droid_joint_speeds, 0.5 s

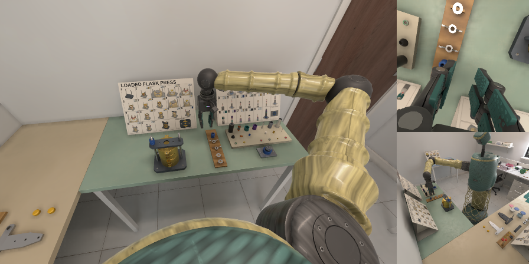R joints 106 75 74 118 93 87 -112, 610 -417 929, 0 0 -100, 42 91 0, 34. Torso joints 601. Base. Head -33 44. Camera 119 -46 1453, 60 -40 -70, -55 -83 0

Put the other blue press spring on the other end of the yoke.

[-0.11, 0.10, -0.13, -0.11, -0.13, -0.19, -0.18, 0.70, 0.000, 0.000, 0.000, 0.000, 0.00, 0.00]
